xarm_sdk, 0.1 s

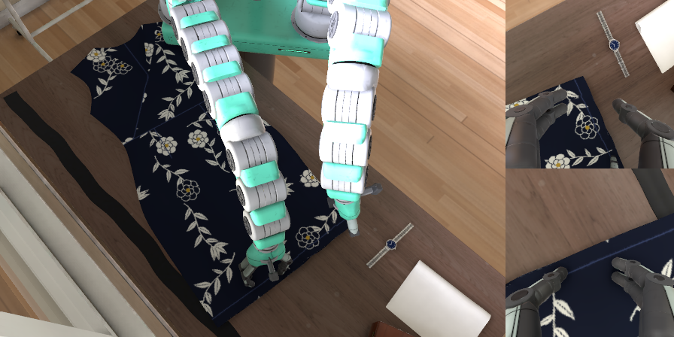R 850 121 780, 30 6 -95, 37 -93 6, 64, tips 0 -41 146, 12 40 147, -12 40 147. L 700 311 866, 3 24 -97, 95 29 10, 65, tips 0 42 146, 12 -41 147, -12 -41 147. Camera 1065 95 1878, -42 -3 -91, -11 99 2
right.set_servo_cartesian([849.9, 121.4, 779.7, 176.6, -17.7, 23.1])
right.set_gripper_position(431)
right.move_thumb(0.0, -41.2, 145.6)
right.move_index(11.5, 39.8, 146.7)
right.move_middle(-11.5, 40.0, 146.6)
left.set_servo_cartesian([700.4, 310.5, 866.2, 174.0, -12.8, 108.0])
left.set_gripper_position(441)
left.move_thumb(0.0, 41.9, 145.7)
left.move_index(11.5, -40.7, 146.7)
left.move_middle(-11.5, -40.7, 146.7)

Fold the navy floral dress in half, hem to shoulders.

right.set_servo_cartesian([849.9, 121.1, 777.8, 176.4, -17.7, 23.1])
right.set_gripper_position(324)
right.move_thumb(0.0, -25.2, 145.6)
right.move_index(11.5, 26.8, 146.7)
right.move_middle(-11.5, 27.0, 146.6)
left.set_servo_cartesian([700.7, 310.9, 866.3, 173.9, -12.8, 108.2])
left.move_thumb(0.0, 42.0, 145.6)
left.move_index(11.5, -40.7, 146.4)
left.move_middle(-11.5, -40.7, 146.4)
